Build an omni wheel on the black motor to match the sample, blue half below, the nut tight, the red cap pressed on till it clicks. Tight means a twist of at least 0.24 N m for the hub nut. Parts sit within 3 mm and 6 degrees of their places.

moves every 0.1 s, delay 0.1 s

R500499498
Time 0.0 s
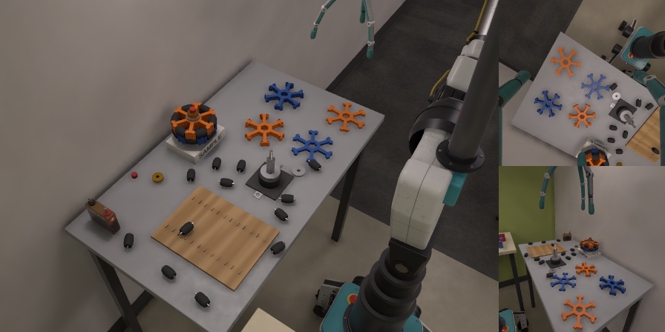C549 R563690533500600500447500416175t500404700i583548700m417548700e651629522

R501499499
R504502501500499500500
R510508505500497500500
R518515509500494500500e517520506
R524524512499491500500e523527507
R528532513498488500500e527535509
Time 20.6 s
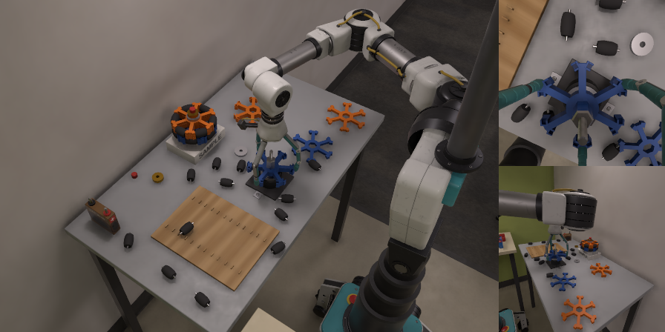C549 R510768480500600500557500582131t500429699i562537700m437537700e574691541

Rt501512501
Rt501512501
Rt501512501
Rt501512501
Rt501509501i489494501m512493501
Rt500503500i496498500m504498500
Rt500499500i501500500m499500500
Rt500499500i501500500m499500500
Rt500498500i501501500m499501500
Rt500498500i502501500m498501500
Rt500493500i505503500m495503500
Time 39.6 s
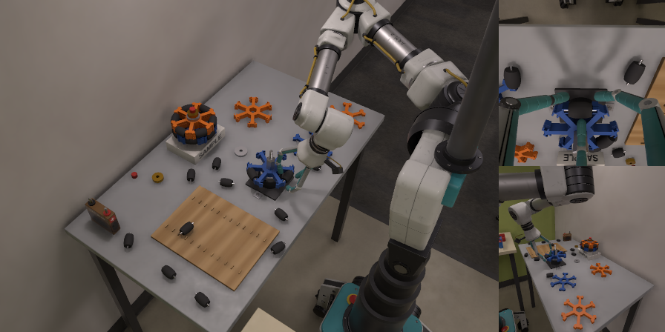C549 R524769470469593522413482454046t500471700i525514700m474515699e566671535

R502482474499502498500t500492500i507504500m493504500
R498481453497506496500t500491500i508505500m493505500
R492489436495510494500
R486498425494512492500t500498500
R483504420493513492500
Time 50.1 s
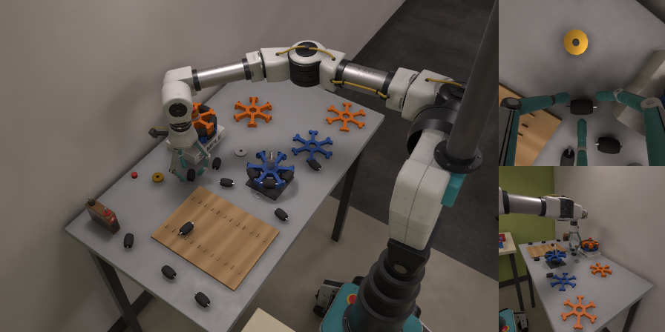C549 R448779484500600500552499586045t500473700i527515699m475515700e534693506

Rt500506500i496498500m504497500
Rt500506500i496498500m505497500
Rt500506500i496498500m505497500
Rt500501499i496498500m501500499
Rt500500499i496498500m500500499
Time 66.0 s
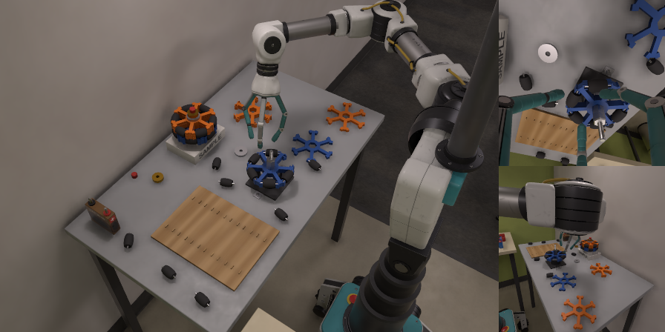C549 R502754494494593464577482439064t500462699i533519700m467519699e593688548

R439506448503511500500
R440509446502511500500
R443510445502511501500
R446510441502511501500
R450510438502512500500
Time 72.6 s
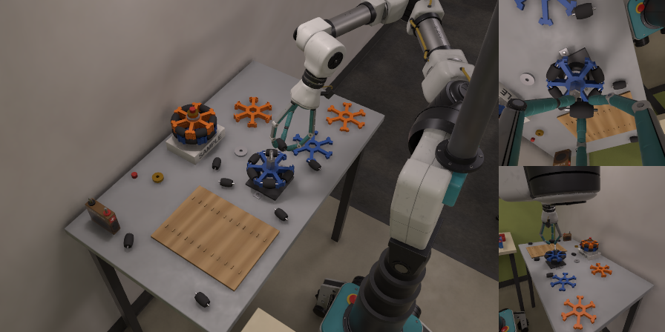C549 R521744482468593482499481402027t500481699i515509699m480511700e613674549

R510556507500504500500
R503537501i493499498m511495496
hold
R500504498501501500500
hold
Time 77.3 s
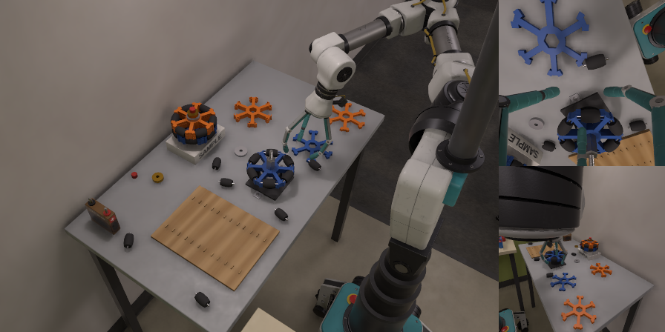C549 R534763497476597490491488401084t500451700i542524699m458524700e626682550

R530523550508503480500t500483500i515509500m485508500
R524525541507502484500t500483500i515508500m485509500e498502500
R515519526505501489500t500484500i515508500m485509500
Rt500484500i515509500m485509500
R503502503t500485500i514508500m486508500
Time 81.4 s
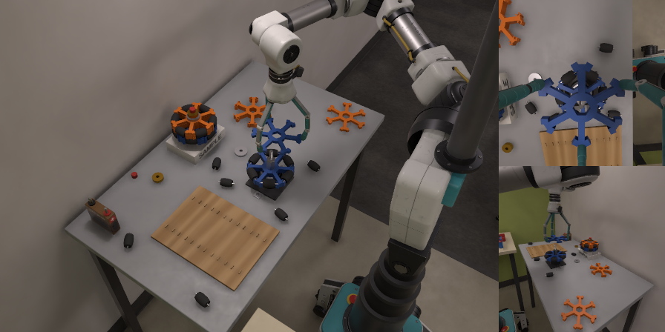C549 R513739483501600501536500407131t500429699i560536699m435538700e580664541

R498540496
R501522498500499501500
hold
hold
hold
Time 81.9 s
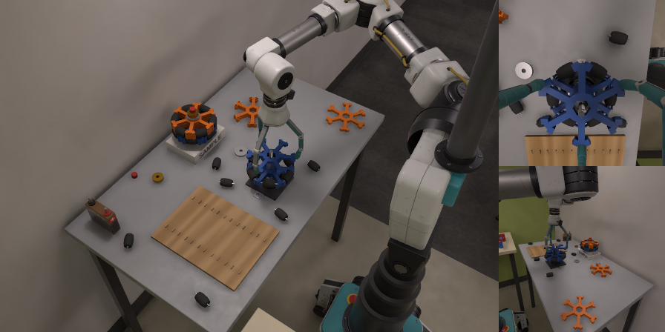C549 R511755481500600500542500409131t500429699i560536699m435538700e576670540

R500499499
hold
R500500499
R500502498
R500504498
R501505498
R501505498
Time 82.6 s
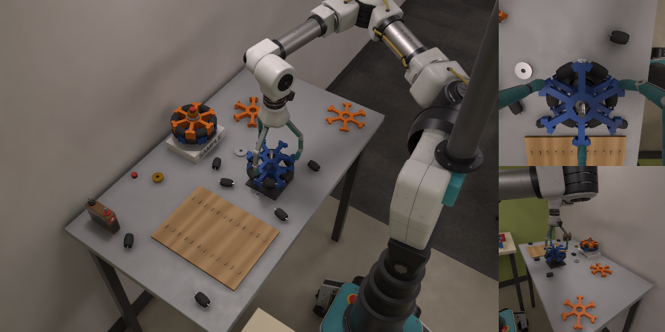C549 R511756481500600500542500409131t500429699i560536699m435538700e575671540

R501505499
R500506499
R500506499
R500506499
R500505499
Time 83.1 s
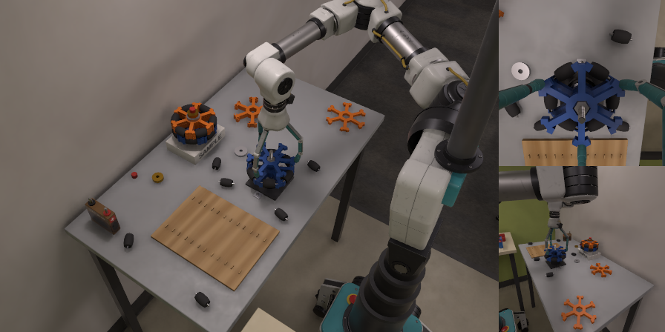C549 R511759481500600500542500409131t500429699i560536699m435538700e575672540

R500505499
R500505499
R500506499
R501506498
R501506498
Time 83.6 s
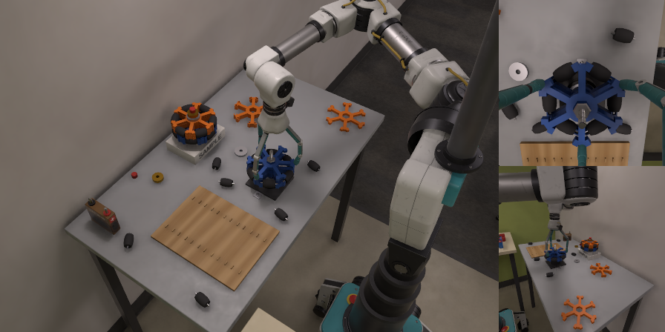C549 R511761481500600500542500409131t500430699i560536699m435538700e575674541

R501506498
R500506499
R500506499
R500505499
R500504499
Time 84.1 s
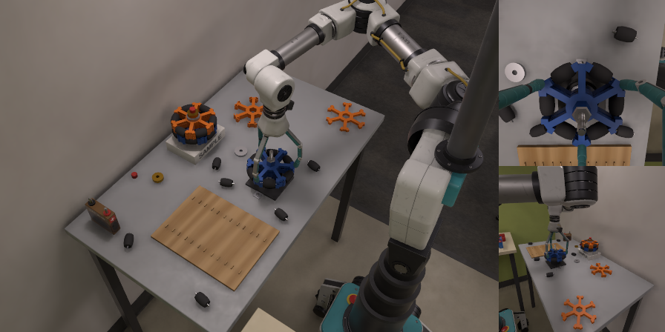C549 R511764481500600500542500409131t500429699i560536699m435538700e574675541

hold
R500503499
R500499499500500500500
hold
hold
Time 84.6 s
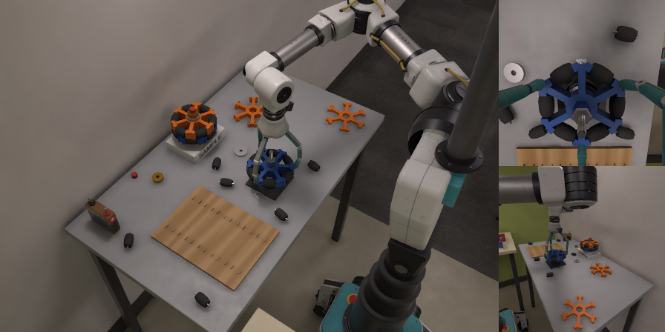C549 R511765481500600500542500409131t500430699i560536699m435538700e574676540

hold
hold
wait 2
R501500499
R501501499
R501502499500499500500i485489501
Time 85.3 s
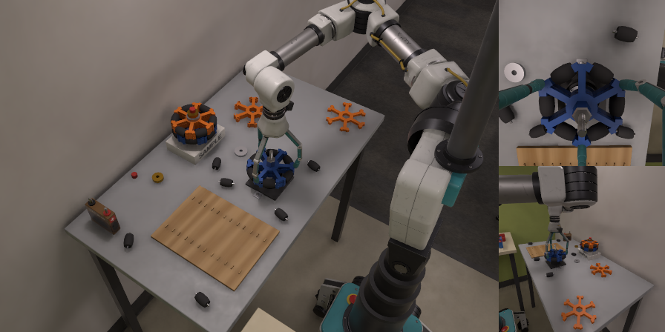C549 R511765481500600500542500409131t500430699i560536699m435538700e574676540

R500502498500498500500
R500503499
hold
R501503499
R501502499500501500500
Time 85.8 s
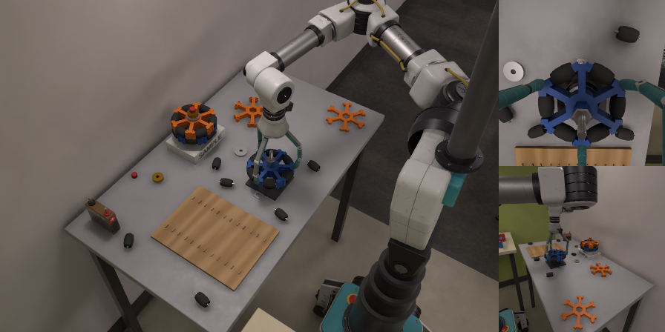C549 R511765481500600500544500410131t500429699i561536699m435538700e574676541

hold
R500501499500502500500
R500502498500502500500
R501502498500502500500
R501501499
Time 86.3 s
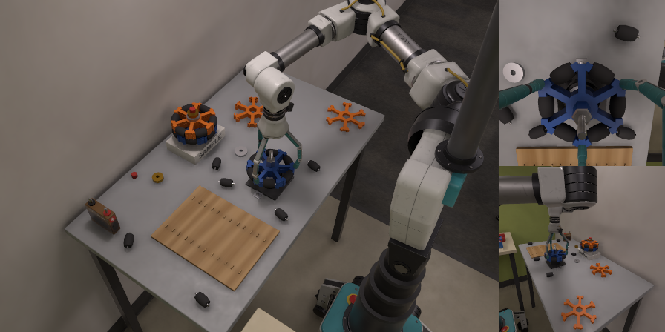C549 R511765481500600500542500409131t500429699i561535699m436538700e574676541

R501501499500500500500i483491501
R501502499500499500500
hold
R501501499
hold
hold
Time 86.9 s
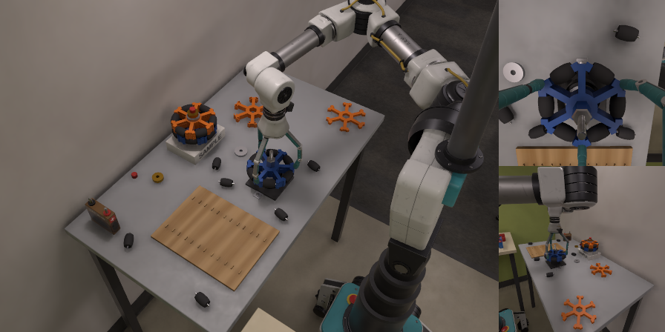C549 R511765481500600500543500410131t500429699i561536699m436538700e574676541

R500499499
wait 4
R500499499
hold
hold
Rt500508501i488493501m511493501
R501501499t500502500i497498500m503498500
Rt500499500i501500500m499500500
R501501498t500498500i501500500m499501500
Rt500498500i502501500m499501500
Rt500498500i502501500m498501500
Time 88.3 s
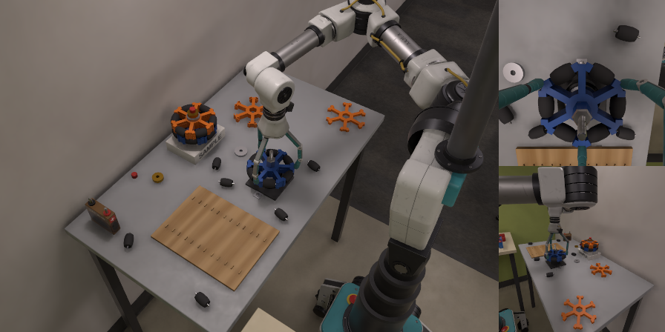C549 R511766481500600500543500409135t500427699i562537699m434539700e574676541

R500500499t500493500i506503500m495503500
Rt500492500i507503500m494503500
Rt500495500m497501500
Rm500499500
Rm502498500
R501497498
R501495498
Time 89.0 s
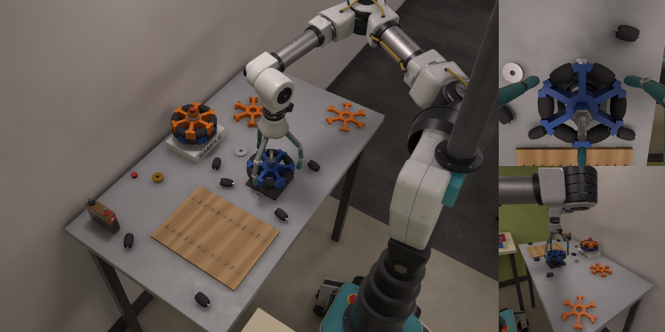C549 R511766481500600500542500409149t500420699i570540699m429541700e574677541

R500490498
R500485499
R500481499
R500480499
R500485498
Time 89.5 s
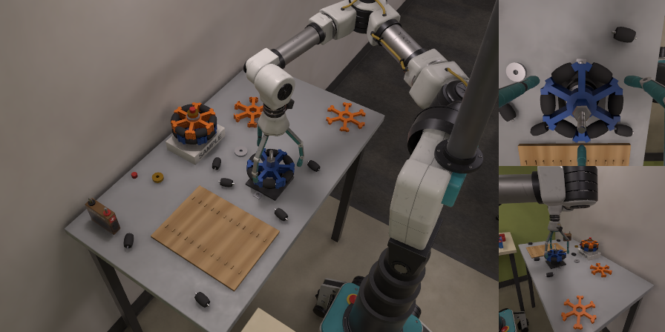C549 R511762481500600500542500409148t500420699i570540699m430540700e575675541

hold
hold
hold
R500497500501499500500
R499489508501497500500t500495500i505503500m495503500
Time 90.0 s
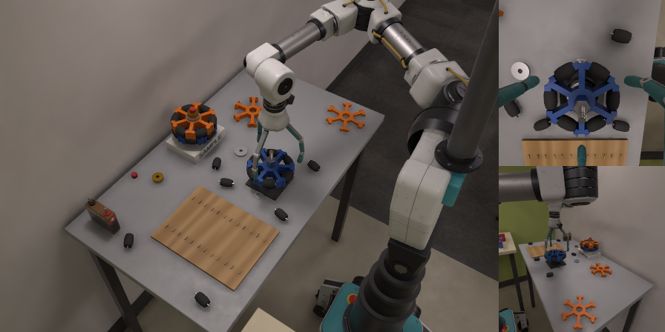C549 R511759481500600500542500409148t500420699i570540699m430540700e575673541

R497482519500494500500t500491500i508505500m492505500
R493484539500491500500
R490494557500487500500
R487505570500485500500
R487513575500484500500e525511510
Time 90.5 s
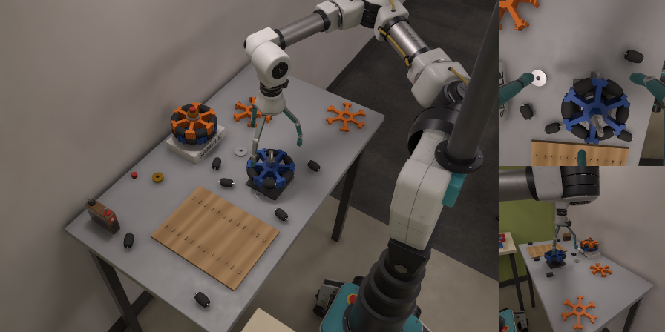C549 R508755494500600500553500415167t500411699i578545699m422545700e581673543

R487515576501484500500
R487517576501484500500
R487517575501484500500
R486517576501484500500
R487517576501483501500
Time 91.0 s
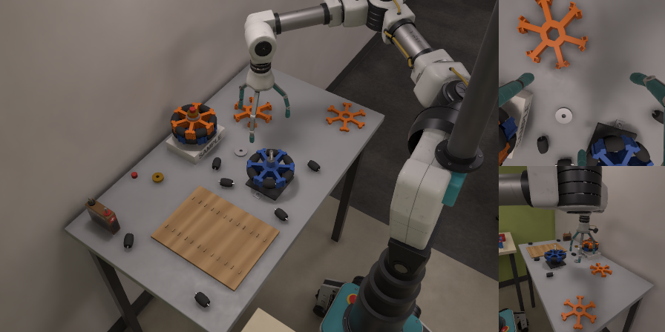C549 R502761526501600499571499429167t500410699i578545699m422545700e588678546

R487518574502484501500
R489520565502486501500
R491521552502489500500
R494516532501493500500
R497508515
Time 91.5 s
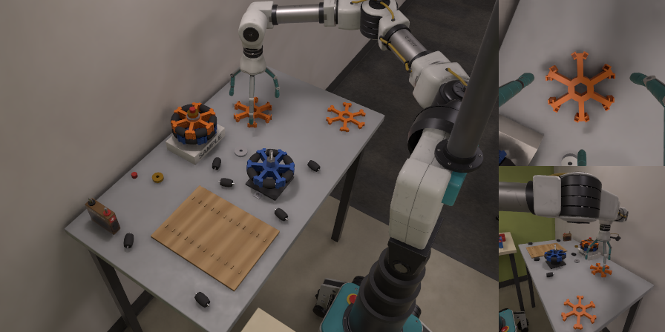C549 R497770554501600500584499445167t500410699i578545699m422545700e586684546

hold
hold
hold
R501505498t500504500i496498500m502499500
R501513498t500506500i494497500m504497500
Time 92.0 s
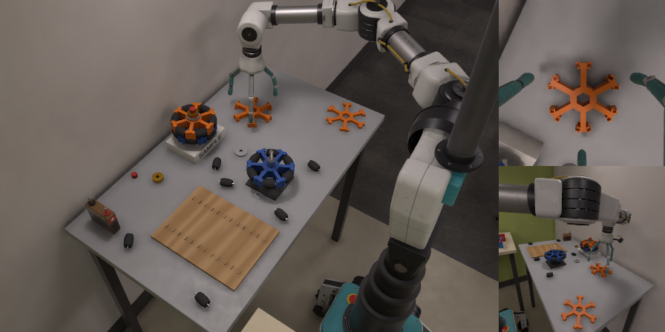C549 R497772557501600500585500447167t500411699i578545699m422545700e584685545

R501521498t500506500i495497500
R501523498t500506500i495497500m504498500
R501520498500500501500t500506500i495497500m504498500
R501514499t500506500i495497500m504498500
R501507499t500506500i495497500m504498500
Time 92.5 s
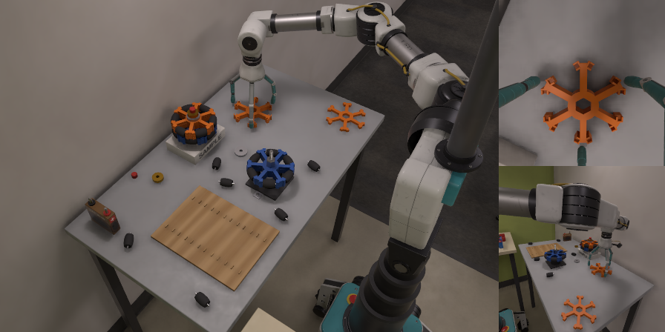C549 R497780557500600500585500447147t500422699i568540699m429541700e584689545

Rt500506501i495497501m504498500
Rt500506501i495497501m504498500
Rt500505500i495497500m504498500
Ri500499500m504498500
Rt500498500i501500500m500499500
Rt500503500i494496501m505497501
Rt500509501i486492502m511493502
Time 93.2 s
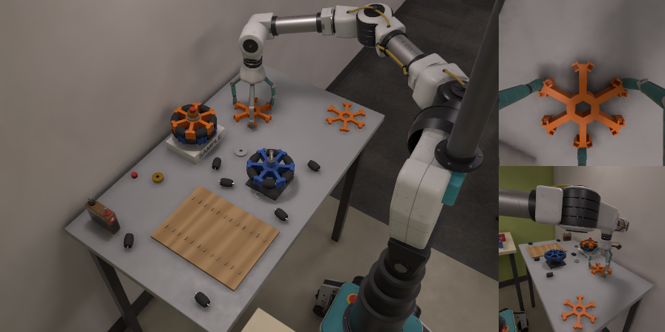C549 R497781557500600500585500447135t500428700i564537699m435538699e584690545

Rt500513501i483490502m516491502
Ri484491501
R500492497
R501481494
R502466483501496500500e505483502
R505453469501490500500e509476503
R507446455500485500500
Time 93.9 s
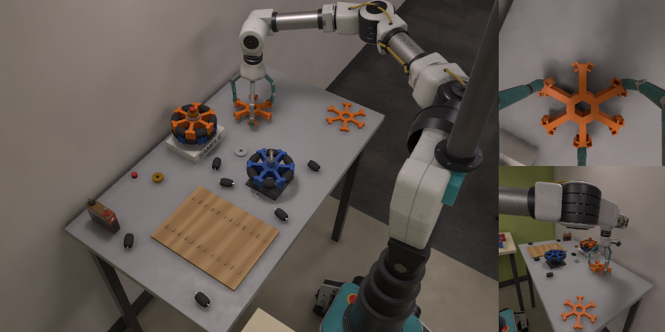C549 R497775554500600500586501448131t500430700i562536700m436537700e585687546

R509445445500482500500
R510446440499481499500
R511447438500481499500
R510447437500481499500
R510447437500480499500
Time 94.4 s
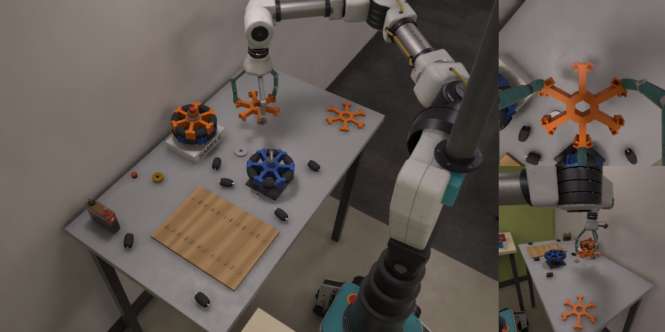C549 R501753532499600501596501472131t500430700i562536700m436537700e589677546

R511448437499480499500
R511448437499480499500e492476493
R511448437499481499500e489474491
R511448437500481499500
R511455435500481499500
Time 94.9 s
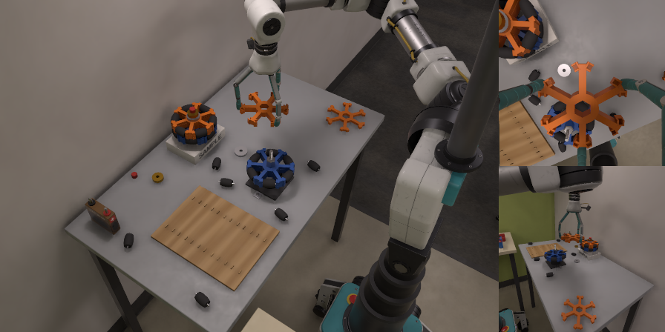C549 R505732506499600501600501500131t500430700i562536700m436537700e586666544

R511465432500481499500
R510490438499481500500
R508524453499480500500
R505555472499481500500e489524502
R503571487499481499500
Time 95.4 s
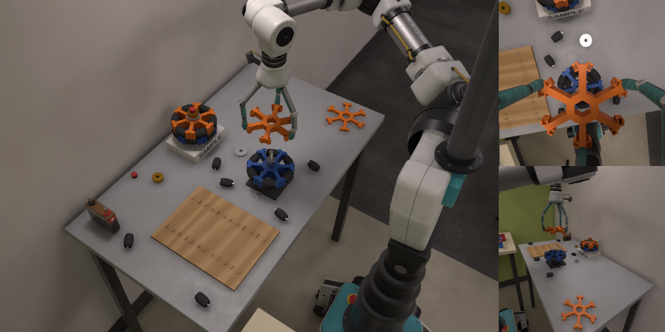C549 R509727482500600501596500528131t500430700i562536700m436537700e578660539

R502570495500484500500
R501560497
R501543498500495501500
R501524499
hold
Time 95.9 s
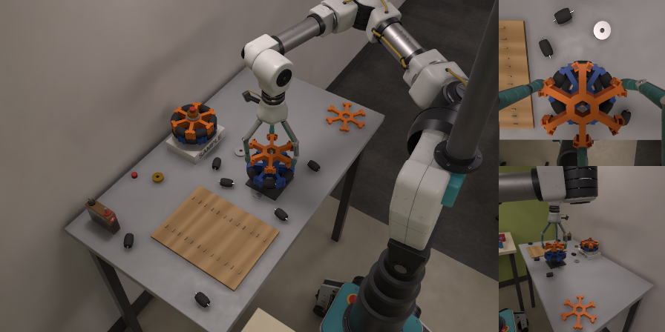C549 R510753480500600501590500544131t500430700i562536700m436537700e574673540

R500501499500500500500
R500499498
hold
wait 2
R500500498
R500502498
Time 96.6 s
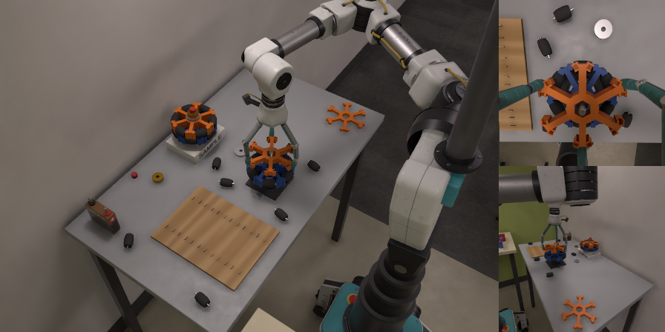C549 R510754480500600500590500544131t500430700i562536700m436537700e574674540

R500504499
R500505499
R500505499
R500505499
R500505499
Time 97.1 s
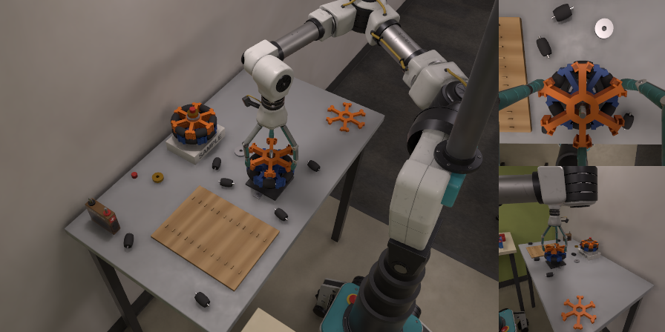C549 R510756480500600500590500544131t500430700i562536700m436537700e574675540

R500505499
R501506499
R501506499i486490501m516491501
R501506499
R500505499
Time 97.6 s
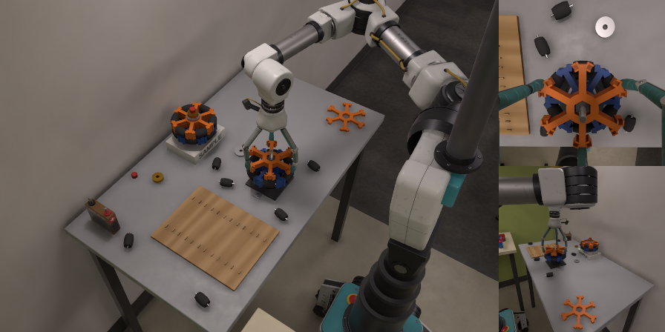C549 R510759480500600500590500544131t500430700i562536700m436537700e574676541

R500505499
R500506499
R500505499
R500503499
R500501499
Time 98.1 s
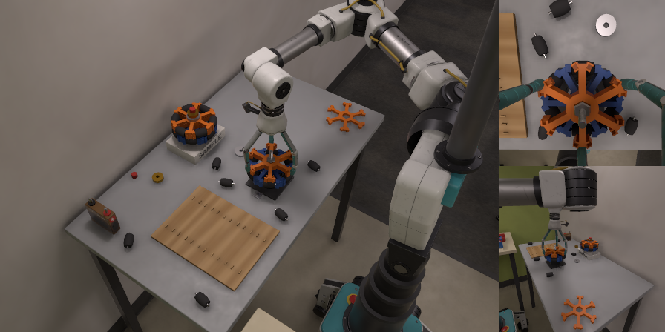C549 R510761480500600500590500544131t500430700i562536700m436537700e574678541

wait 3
Rt500506501i493495501m508495501
Rt500501500i500500501m500500501
Rt500499500i501500500m499501500
Rt500498500i501501500m499501500
Rt500498500i502501500m499501500
Rt500497500i503501500m498501500
Rt500492500i506503500m495503500
Rt500493500m496502500
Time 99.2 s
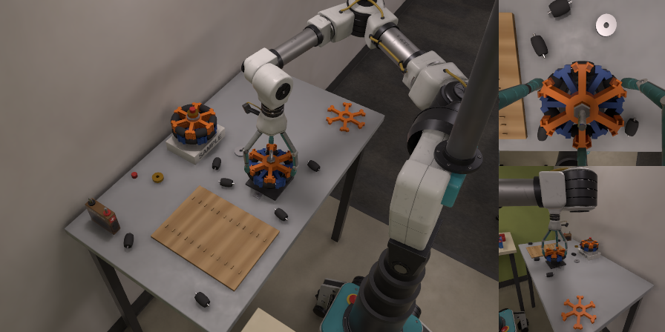C549 R510762480500600500590500544138t500427700i565538700m433539700e574678541

Rm499501500
hold
R500498498
R500496498
R500493498
R500488498
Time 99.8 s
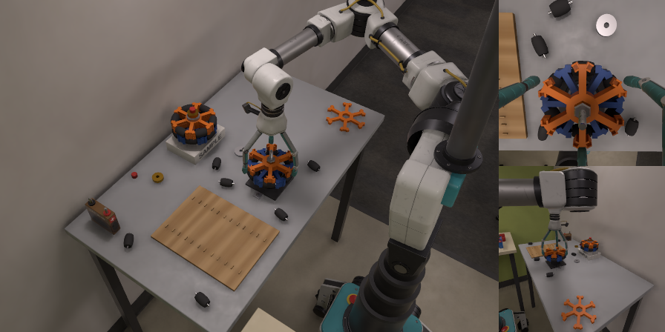C549 R510762480500600500590500544148t500420700i569540700m430541700e573678541

R501484499
R501480499e504489500
R501482499
hold
R500494498
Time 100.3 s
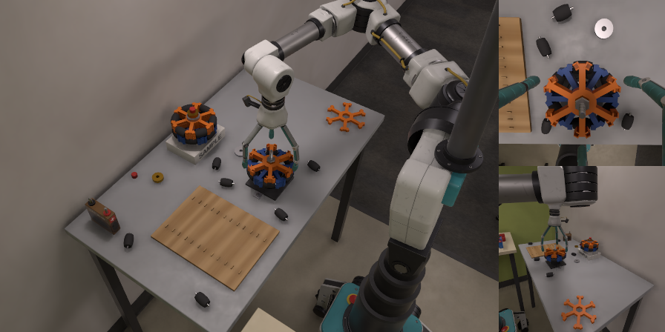C549 R510755480500600500590500544148t500420700i569540700m430541700e574675540

hold
hold
hold
R492497487500490500500t500502500i499499500m501499500
R484496474500480500500t500508500i494496500m506496500
R476498461500469500500t500511500i491495500m509494500
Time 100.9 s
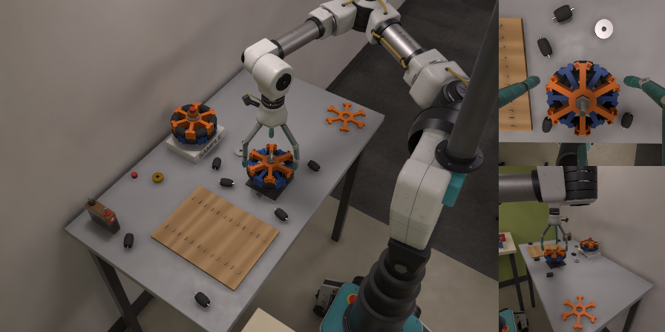C549 R509754480500600500589500546147t500420700i569540700m430540700e573674540

R474501454500463500500t500511500i491495500m509494500
R483505450500459500500t500511500i491495500m510495500
R495507448500458500500t500511500i491495500m510495500
R514508452500458500500t500511500i491495500m510495500e478503484
R529508457500458501500t500511500i491494500m510494500
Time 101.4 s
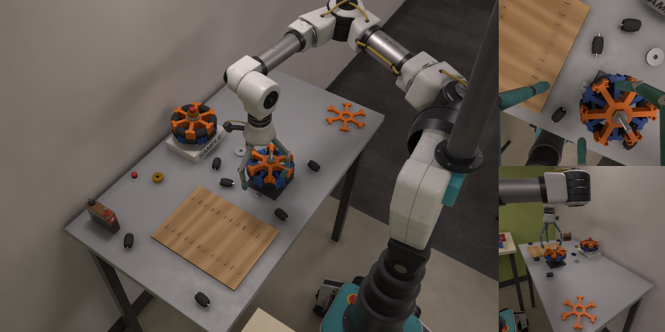C549 R501755462501600500555499584113t500438700i555532700m445532700e557675530

R538514464500458501500t500511500i491494500m510494500
R539521470500458500500t500512500i490494500m510494500
R530533479500462499500t500512500i490494500m510494500
R519539486500467499500t500505500i490494500m509495500
R509532493499478499500t500504500i495498500m504497500
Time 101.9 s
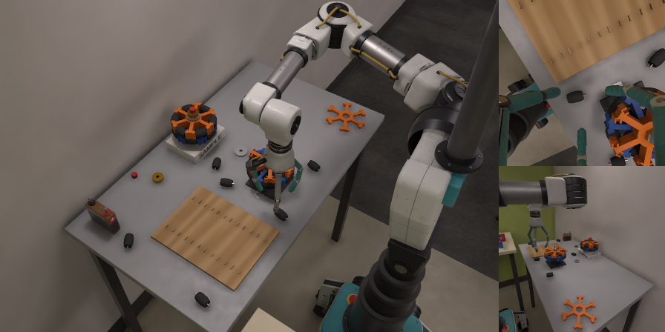C549 R514763448500600501498499600077t500457700i540523700m461523700e552678526

hold
Rt500507499i494497499m506496499
Rt500501500i498499500m502499500
Ri499499500
hold
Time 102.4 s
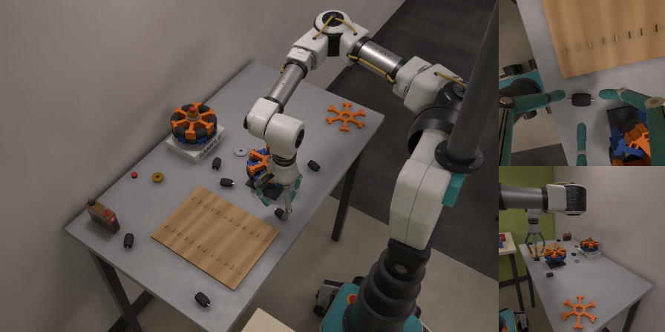C549 R517771446500600500479500598060t500464699i532519699m469518699e551684526

R500503499t500505500i495497500m505498500
R501510499i495497500m505498500
R501518499t500505500i495497500m505497500
R501522498t500505500i495497500m505497500
R500522498501499501500t500505500i495497500m505497500
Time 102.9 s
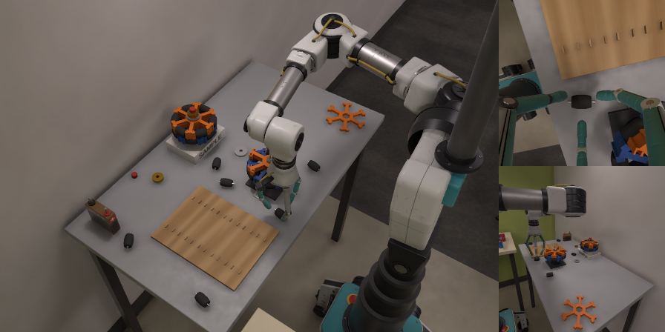C549 R517775446500600500479500598051t500468700i528516700m473516700e551685526

R500518498t500505500i495497500m505497500
R500511499t500505500i495497500m505497500
R501505499500500500500t500505500i495497500m505497500
Rt500505500i495497500m505497500
R500500499t500505500i495497500m505497500
